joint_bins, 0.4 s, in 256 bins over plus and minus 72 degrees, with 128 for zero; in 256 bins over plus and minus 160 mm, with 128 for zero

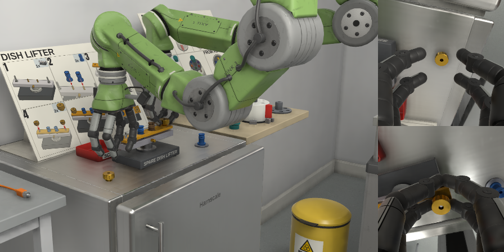R joints -10 -10 80 29 138 121 -102, 524 -120 89, 0 0 -100, -34 -94 0, 0, tips 18 -3 146, 18 7 146, -18 17 146, -18 -17 146. L joints -11 -4 37 82 115 154 40, 479 122 80, 0 0 -100, -7 100 0, 37, tips 18 26 146, 18 -26 146, -18 -27 146, -18 26 147. Torso joints 787. Base. Camera -214 927 422, 51 -82 -27, -85 -53 1

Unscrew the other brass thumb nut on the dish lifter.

127 130 131 122 129 126 93 0 128 128 128 128 128 128 128 128 128 128 128 128 128 128 128 128 128 128 128 74 128 128 128 128 128 128 128 128 128 128 128 128 128 128 128 128
